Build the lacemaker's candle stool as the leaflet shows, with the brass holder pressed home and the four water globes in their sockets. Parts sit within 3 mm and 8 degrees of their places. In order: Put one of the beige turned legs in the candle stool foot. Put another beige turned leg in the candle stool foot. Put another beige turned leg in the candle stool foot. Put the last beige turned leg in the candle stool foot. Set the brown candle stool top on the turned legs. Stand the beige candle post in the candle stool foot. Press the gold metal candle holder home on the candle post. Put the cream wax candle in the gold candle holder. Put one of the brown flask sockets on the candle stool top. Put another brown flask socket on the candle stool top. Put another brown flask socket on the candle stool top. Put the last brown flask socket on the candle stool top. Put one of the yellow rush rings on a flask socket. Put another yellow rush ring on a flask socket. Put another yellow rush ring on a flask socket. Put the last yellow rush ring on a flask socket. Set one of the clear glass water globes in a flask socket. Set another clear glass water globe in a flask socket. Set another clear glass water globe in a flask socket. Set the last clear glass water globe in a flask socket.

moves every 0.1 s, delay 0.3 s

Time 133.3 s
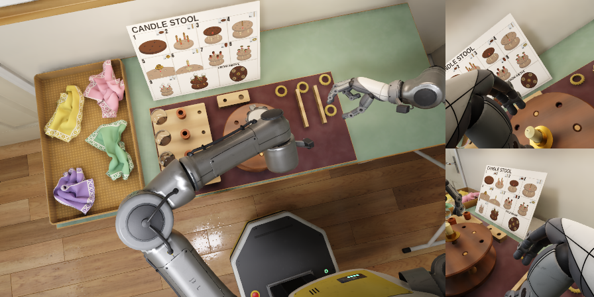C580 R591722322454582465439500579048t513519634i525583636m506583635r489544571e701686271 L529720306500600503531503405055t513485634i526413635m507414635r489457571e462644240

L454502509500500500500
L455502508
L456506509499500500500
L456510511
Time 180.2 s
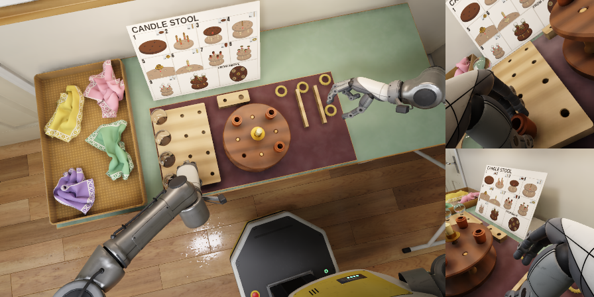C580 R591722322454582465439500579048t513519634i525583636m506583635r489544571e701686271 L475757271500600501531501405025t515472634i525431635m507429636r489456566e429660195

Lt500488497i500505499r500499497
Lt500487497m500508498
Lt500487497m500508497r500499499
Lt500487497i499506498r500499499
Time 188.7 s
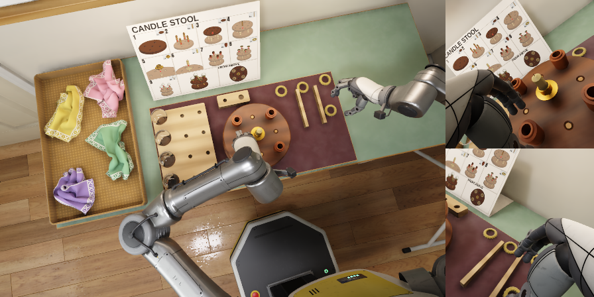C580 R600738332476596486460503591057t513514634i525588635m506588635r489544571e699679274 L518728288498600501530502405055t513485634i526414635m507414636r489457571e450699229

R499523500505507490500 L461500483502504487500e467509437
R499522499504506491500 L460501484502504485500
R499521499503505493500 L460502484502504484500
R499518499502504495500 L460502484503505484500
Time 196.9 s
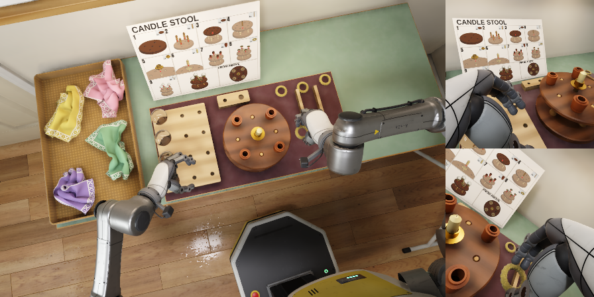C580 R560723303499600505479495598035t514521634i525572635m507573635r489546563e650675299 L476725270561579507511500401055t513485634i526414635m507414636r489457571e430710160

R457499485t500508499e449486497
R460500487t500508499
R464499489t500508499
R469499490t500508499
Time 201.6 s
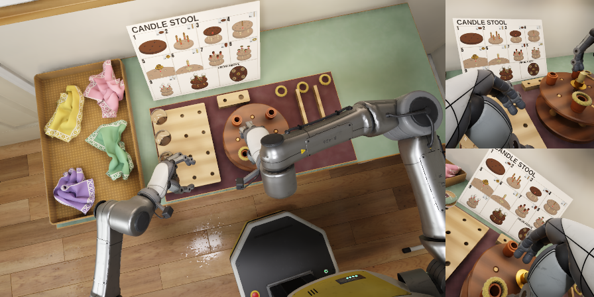C580 R520718290494600504479495598056t513513634i526585635m507586635r489544568e610664298 L475725270561579507511500401055t513485634i526414635m507414636r489457571e430710160

R526501540500492499500e538509502
R526502541500492500500
R527503541500491500500
R526506540500491499500
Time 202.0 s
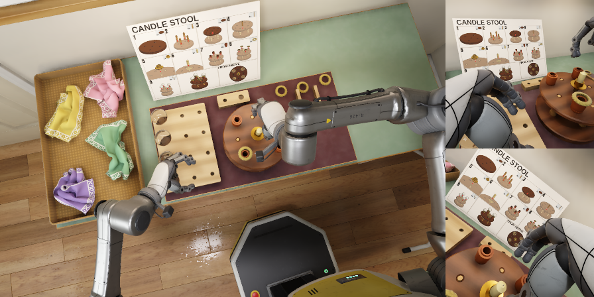C580 R531716309496600503470495595058t513514634i526587635m507588635r489543571e627664300 L476725270561579507511500401055t513485634i526414635m507414636r489457571e430710160

R525511539500491499500
R523518537500491500500
R522523536500491500500
R520528533501492500500
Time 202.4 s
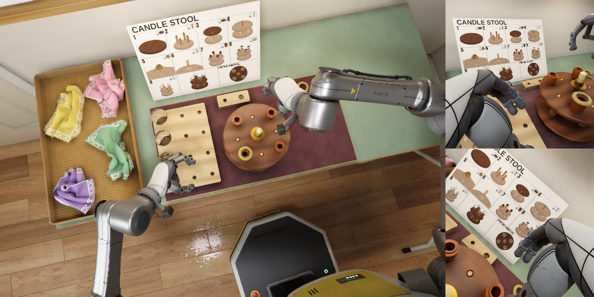C580 R541718327497600503457496590057t513514634i526587635m507588635r489543571e641668300 L476725270561579507511500401055t513485634i526414635m507414636r489457571e430710160

R519532530501492500500
R516535525500494500500
R514536520500495500500
R510536515
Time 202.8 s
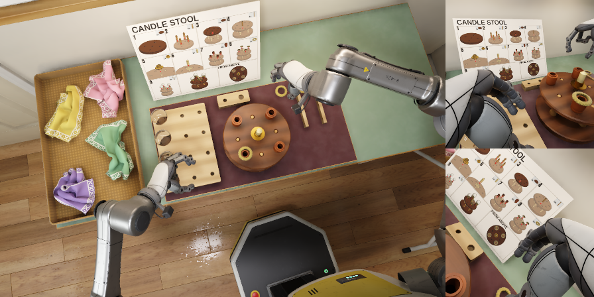C580 R550727342498600502446497584057t513514634i526587635m507588635r489543571e650674299 L476725270561579507511500401055t513485634i526414635m507414636r489457571e430710160

R507535511501498500500
R505533506
R504531503
R502527500500500501500
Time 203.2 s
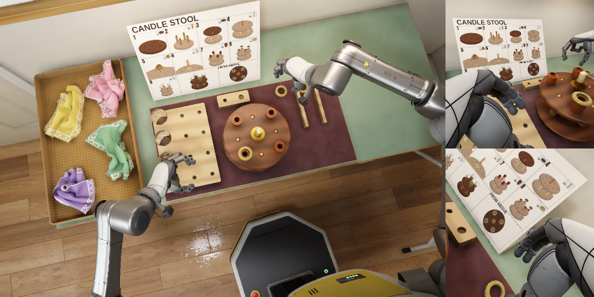C580 R555742352499600502440498580057t513514634i526587635m507588635r489543571e652683298 L476725270561579507511500401055t513485634i526414635m507414636r489457571e430710160

R501524499
R500520499
R500517499
R501513499
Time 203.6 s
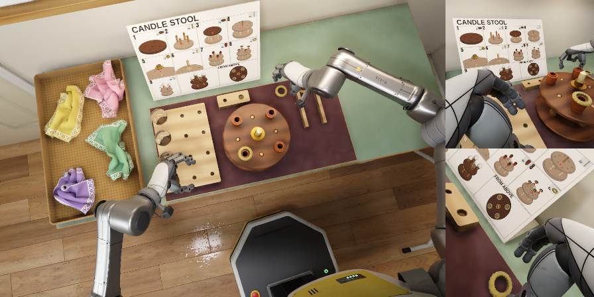C580 R556756354499600502439498579057t513514634i526587635m507588635r489543571e651690298 L476725270561579507511500401055t513485634i526414635m507414636r489457571e430710160

R501510499
R501507499
R501504499
hold
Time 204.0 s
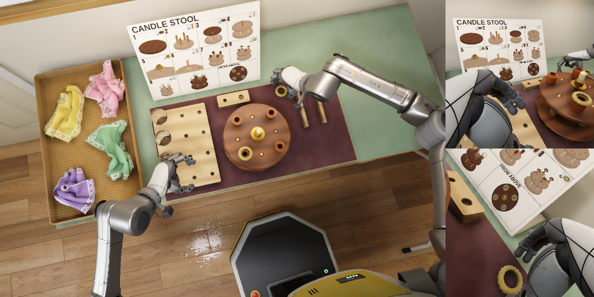C580 R556763354498600502439498579057t513514634i526587635m507588635r489543571e650694297 L476725270561579507511500401055t513485634i526414635m507414636r489457571e430710160

hold
hold
R502500499
R502502499
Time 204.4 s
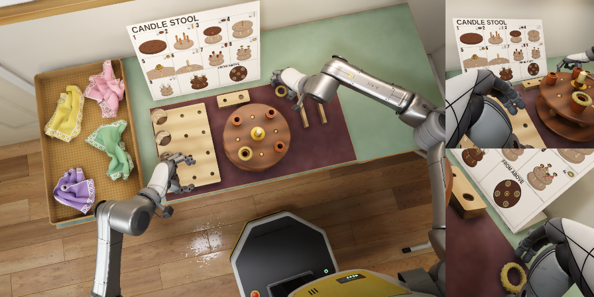C580 R556766354498600502439498579057t513514634i526587635m507588635r489543571e649696297 L476725270561579507511500401055t513485634i526414635m507414636r489457571e430710160

R502503499
R501503499
hold
hold
hold
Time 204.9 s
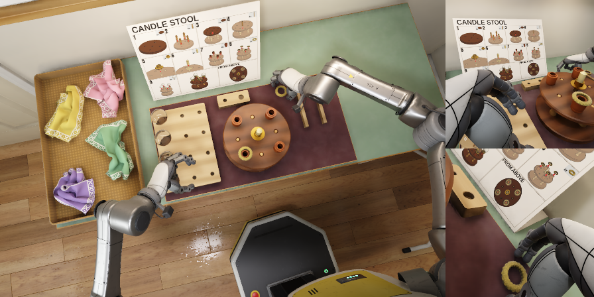C580 R556767354498600502439498579057t513514634i526587635m507588635r489543571e649696297 L476725270561579507511500401055t513485634i526414635m507414636r489457571e430710160

Rt501503501i500496501m500496500
Rt501505501i500495501m500495500
Rt501505500i500495500m500495500
Ri500494500m500495500
R501502500t501505500i500494500m500495500
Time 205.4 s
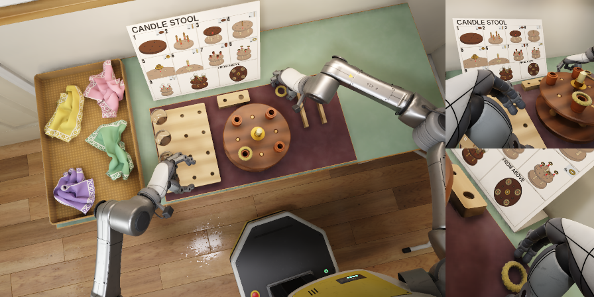C580 R556767354499600501439498579055t513514634i526585636m507586635r489543571e649696297 L476725270561579507511500401055t513485634i526414635m507414636r489457571e430710160

Ri500494500m500495500
Ri500494500m500495500
Rt501506500i500494500m500495500
Ri500494500m500495500
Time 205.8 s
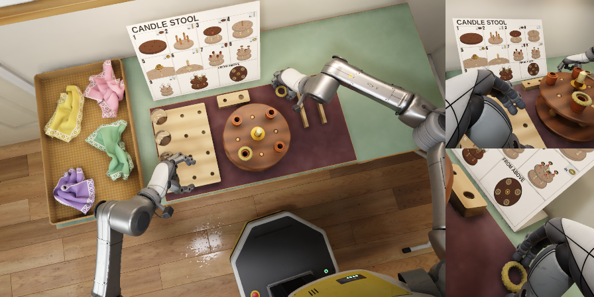C580 R556767354499600501439498579047t513515634i526577636m506579635r489543571e649696297 L476725270561579507511500401055t513485634i526414635m507414636r489457571e430710160

Rt501507500i500494500m500495500
Rt501507500i500494500m500495500
Rt501508500i500493500m500495500
Rt501504499i500499499m500495499
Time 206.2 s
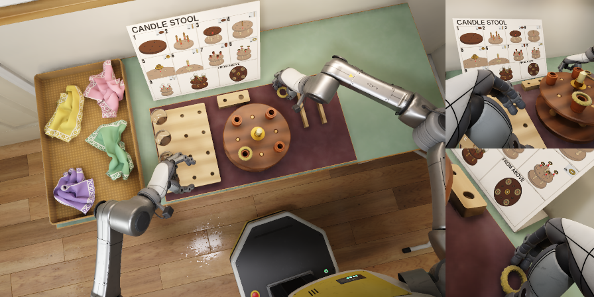C580 R556767354499600501439498579040t513515634i526571636m506573635r489543571e649696297 L476725270561579507511500401055t513485634i526414635m507414636r489457571e430710160

Rt501508499i499496499m500499499
Rt501513498i499495498m500498498r500500497
Rt501514498i499494498m500497498
Rt501513499r500500497
R501502499500500499500t501511499m500497499r500500497
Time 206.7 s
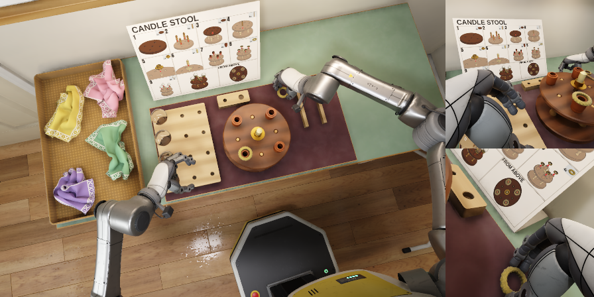C580 R556767354498600501439498579036t513516634i526567636m507569635r489543571e649696297 L476725270561579507511500401055t513485634i526414635m507414636r489457571e430710160

R501503500498500498500t501511499r500500497
R500503500497500498500
R500504500496500497500t501511499i499495499r500501498
R501504500497500497500
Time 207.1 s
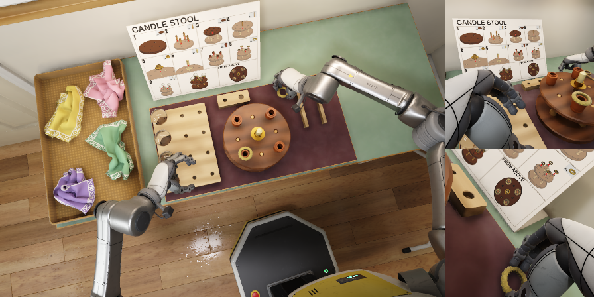C580 R556767354499600501439499579034t513517634i526566636m507569635r489544566e649696297 L476725270561579507511500401055t513485634i526414635m507414636r489457571e430710160

hold
Rt501512499r500501499
hold
hold
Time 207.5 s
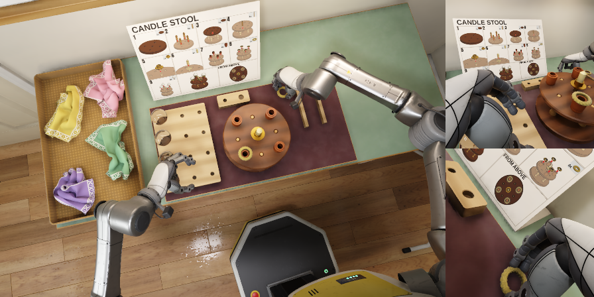C580 R556767354502600497439504579034t513517634i526565635m507568635r489544564e646695297 L476725270561579507511500401055t513485634i526414635m507414636r489457571e430710160

R502503499t500505500i500498500m500499500
R502501499t500499500i500499500m500501500
R502500498500500500500t500498500i500501500
R503499497501500501500m500501500
R504498496502500502500t500499500i500502500m500501500
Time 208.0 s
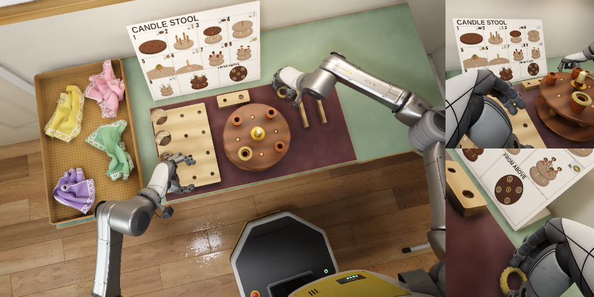C580 R556766354503600497439504579033t513518634i526565636m507569635r489545563e646695297 L476725270561579507511500401055t513485634i526414635m507414636r489457571e430710160

R504498495503500502500t500498500m500502500
R504499495503499502500t499495500i500505500m500505500r500499501
R503500496503499502500t499495499i500512499m500512500r500499504
R503500498502500502500t499495500i500517500m500514501r500499506
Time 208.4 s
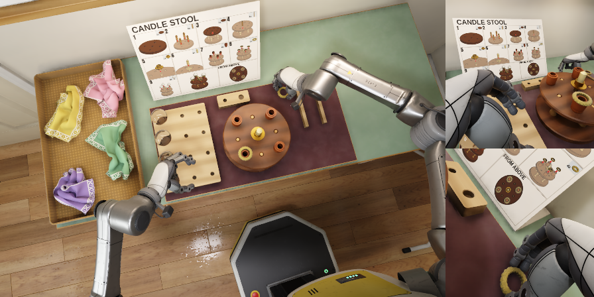C580 R557766354501600498439503579036t513516634i526567636m507570635r489545563e648695297 L476725270561579507511500401055t513485634i526414635m507414636r489457571e430710160

R502500499t500498499r500499505
R501500499t500501500r500499504
Rt500503500
Rt500503500r500500501
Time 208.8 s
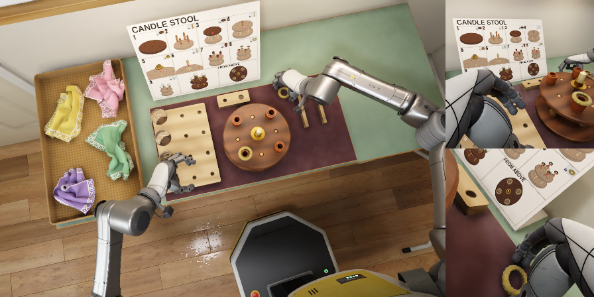C580 R558766353499600502439498579054t512510634i526579635m507582635r489544567e651695297 L476725270561579507511500401055t513485634i526414635m507414636r489457571e430710160

Rt501503500
Rt501503500i499498500m500498500
R502499499t501506500i499495500m500494500
R503499499i500495500
R504499499t501505500i500495500m500494500
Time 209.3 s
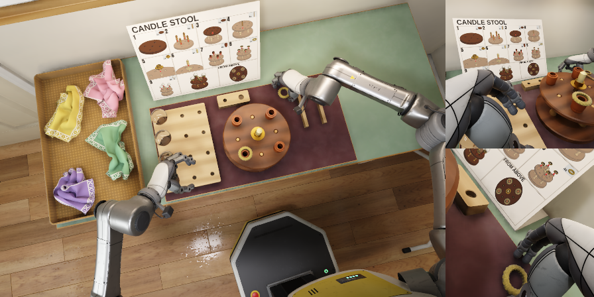C580 R558767352498600502439498579057t512512634i526585636m507586636r489543571e651696297 L476725270561579507511500401055t513485634i526414635m507414636r489457571e430710160

R504499499t501504500i500494500m500494500
Rt501504501i500494500m500494500
Rt501504501i500494500m500494500
Rt501505500i500494500m500494500
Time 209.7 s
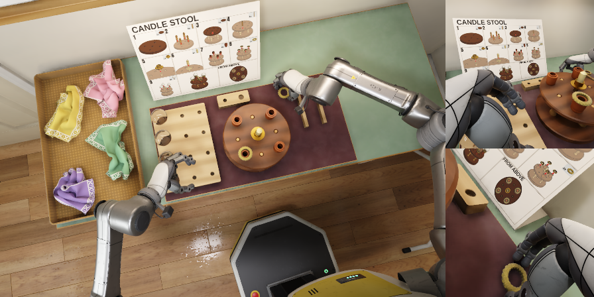C580 R558766352498600502439498579044t513519634i526579636m507578636r489543571e652695296 L476725270561579507511500401055t513485634i526414635m507414636r489457571e430710160

R501500499t500501499i500497499m500499499
Rt501507498m500497498r500500499
Rr500501497
Rr500500497
Rt500506500r500500497
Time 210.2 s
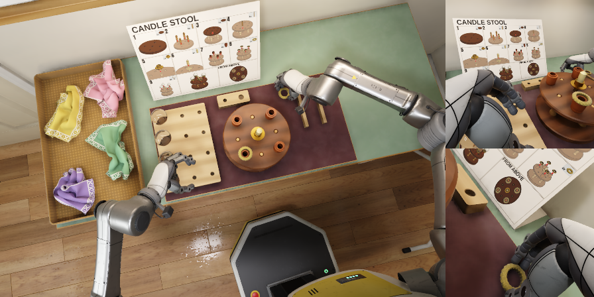C580 R559766352498600502439498579036t514521635i526573636m507573636r489543571e652695296 L476725270561579507511500401055t513485634i526414635m507414636r489457571e430710160

Rr500501498
hold
hold
hold
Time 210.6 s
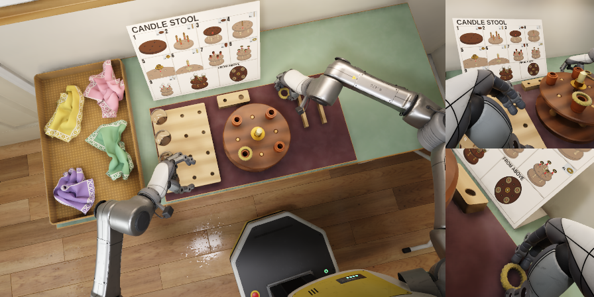C580 R559767352498600502439498579036t514521634i526573635m507573635r489544568e652695296 L476725270561579507511500401055t513485634i526414635m507414636r489457571e430710160

hold
R501497499
R501495499r500500499
R501492500t500505499
R501490499
R501489499r500500501
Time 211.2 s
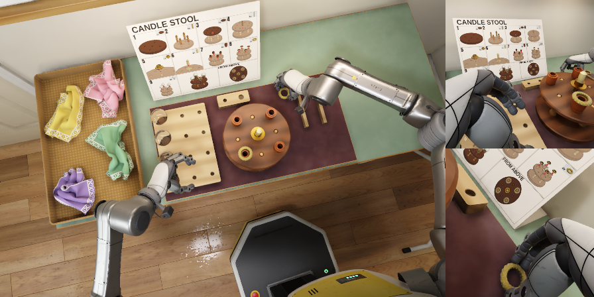C580 R559766352498600502439498579035t514522634i526573635m507573635r489545566e652695296 L476725270561579507511500401055t513485634i526414635m507414636r489457571e430710160

R501490499m500498500
R502489500
R502489500
Rm500497499
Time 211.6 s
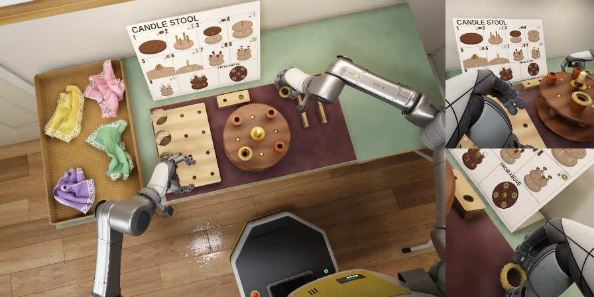C580 R559762352498600502439497579036t514521634i526573635m507573635r489545566e653693297 L476725270561579507511500401055t513485634i526414635m507414636r489457571e430710160

R501497499t500504500
hold
hold
R501497499
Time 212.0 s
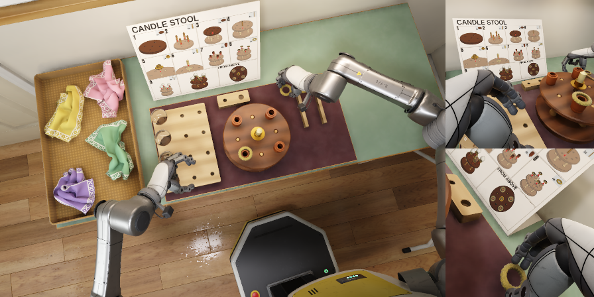C580 R559759353498600502439497579035t514522634i526573635m507574636r489545567e653691297 L476725270561579507511500401055t513485634i526414635m507414636r489457571e430710160

R501494499
R501490499
R501486498
R501481499
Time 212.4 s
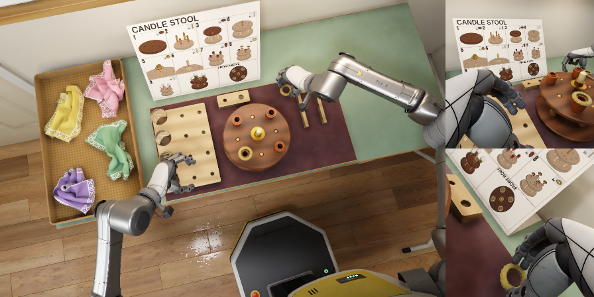C580 R559759353498600502439497579035t514522635i526572635m507574636r489545567e653691297 L476725270561579507511500401055t513485634i526414635m507414636r489457571e430710160

R502476499
R502470500
R501466499
R498461498
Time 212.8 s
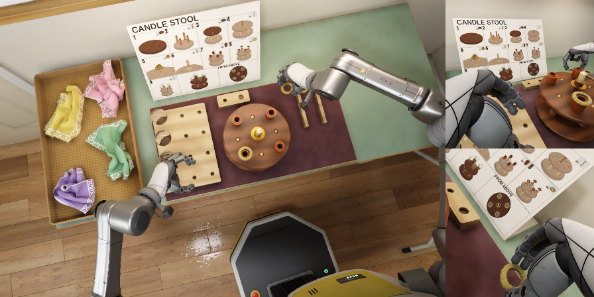C580 R559752352498600502439497579035t514522635i526572635m507574636r489545567e654688297 L476725270561579507511500401055t513485634i526414635m507414636r489457571e430710160

R495458496500501500500
R488458492500502500500
R479462487500504500500e482484505
R470471482500505500500
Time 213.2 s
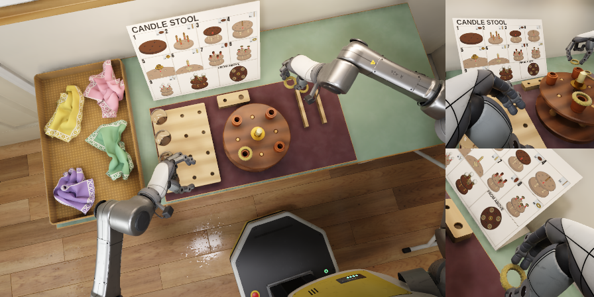C580 R559740352498600502439497579035t514522635i526572635m507574636r489545567e655681298 L476725270561579507511500401055t513485634i526414635m507414636r489457571e430710160

R464481479500505499500
R460489477500506499500
R459495476500507500500
R460498474500507500500t500504499i500498500m500497499r500499501
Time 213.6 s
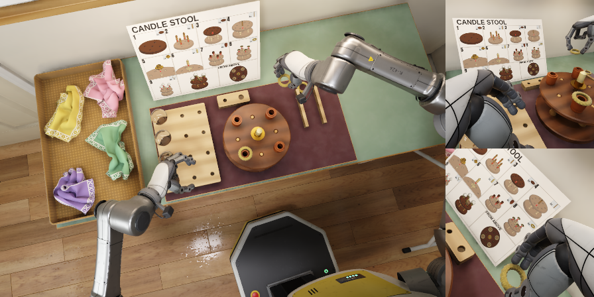C580 R548724346498600502444497583035t514522635i526572635m507574636r489545567e649674299 L476725270561579507511500401055t513485634i526414635m507414636r489457571e430710160

R463499472500508500500
R465498471500508500500t500501500i500501500m500499500r500499505
R468499470500507500500t501504501i500498501m500497501
R473500471500507500500i500497501m500496501
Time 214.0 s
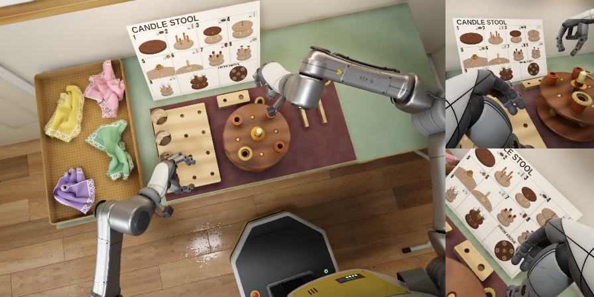C580 R531722336499600502452498588028t515526634i526571635m507570635r489544567e633670301 L476725270561579507511500401055t513485634i526414635m507414636r489457571e430710160

R477500473501507500500t501505500i500496500m500495500
R482501477501506500500t501506500i500494500m500494500
R485502480500505500500t501506500i500494500m500495500e478505496
R491506485500503500500t501505500i500494500m500495500
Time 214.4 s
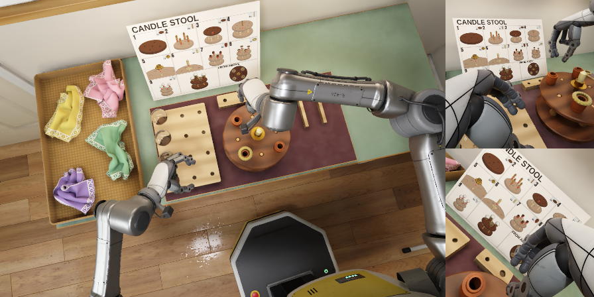C580 R518723324499600502462498593021t515530635i526568636m507567636r489543572e618668300 L475725270561579507511500401055t513485634i526414635m507414636r489457571e430710160

R495509490500502500500t501505500i500493500m500494500
R499510495500502500500t501505500i500494500m500494500
R499505498t501505500i500494500
Rt501505500
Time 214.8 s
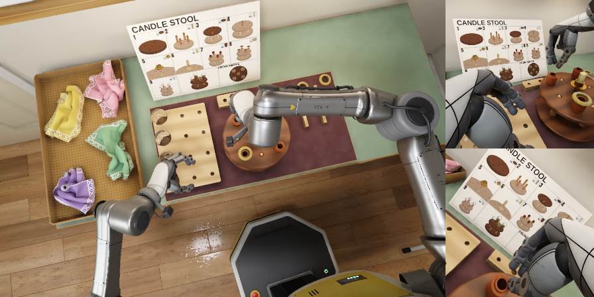C580 R512724317499600503468497595007t516537635i526561636m507560636r489543572e609668298 L476725270561579507511500401055t513485634i526414635m507414636r489457571e431709160

R501500499t501505500
R502499499t500503499i499498499m500498499r500500499
Rm500499499r500500498
hold
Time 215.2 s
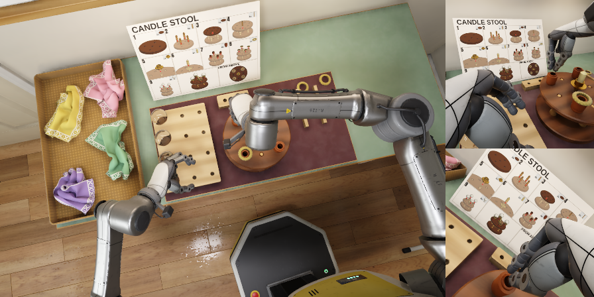C580 R511727316499600502470498595000t517542635i526555636m507555636r489543572e607670298 L475725270561579507511500401055t513485634i526414635m507414636r489457571e431709160

Rt500503499r500500498
Rt500501500i500502500m500499499
Rt498490502i502515503m499493492
Rt495473503i499532504m498486473r500500501
Rt494462501i494545500m499490457r500500502
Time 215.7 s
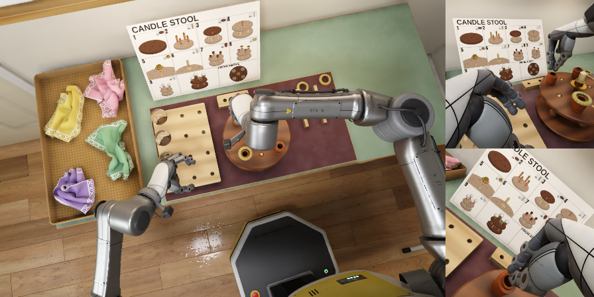C580 R512727316499600502470497595000t517544634i526555636m507554635r489543569e607670298 L476725270561579507511500401055t513485634i526414635m507414636r489457571e431709160

Rt494464498i493536497m501501459r500500502
Rt496476497i495524495m502505479
Rt498485497i495511497m501503494
Rt499492498m500502497
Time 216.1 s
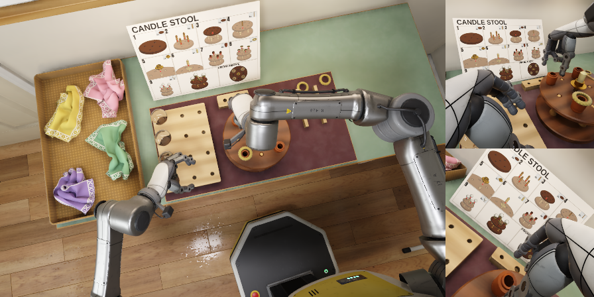C580 R512727316499600502470497595041t512512637i523596639m505541596r489543570e607670298 L476725270561579507511500401055t513485634i526414635m507414636r489457571e431709160

hold
R501498500t500503500i499496501
R501496502t501508500i500492501
R501491505t502510500i500490501
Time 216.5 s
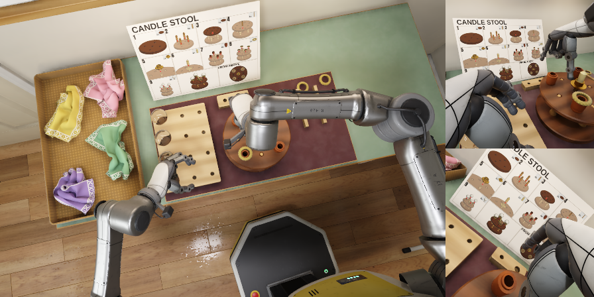C580 R512727316499600502470497595072t509491633i517612634m507546581r489543571e607670298 L476725270561579507511500401055t513485634i526414635m507414636r489457571e431709160

R501487509t502510500i500490500
R504484513t502510499i500490499
R510483519t502510495i500490495
R519486523500499500500t502507495i500492494
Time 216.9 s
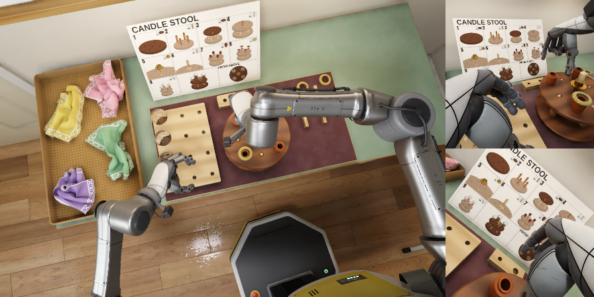C580 R511725318499600502470497595058t510501634i516602636m506547580r489543571e607669298 L476725270561579507511500401055t513485634i526414635m507414636r489457571e431709160

R530492524500498501500t501504495i500495495
R538498524500497501500t501503498i500499500
R541500525500495500500i500498500m500500498r500500499
R541501524499493500500t501501499i500499499m501500500r500500501
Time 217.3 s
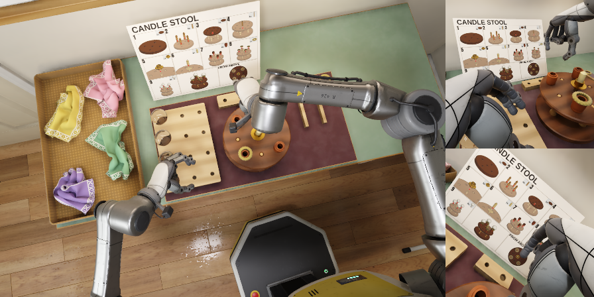C580 R516719326500600502469498595039t513513629i516589630m506547580r489543571e611666298 L475725270561579507511500401055t513485634i526414635m507414636r489457571e431709160

R540501524499492500500t500501500i500498499m500500499r500500499
R540503523499491500500m500500498r500500498e537511500
R540504522500490500500i500499500m500500497
R539506519500490500500t500501500r500500498
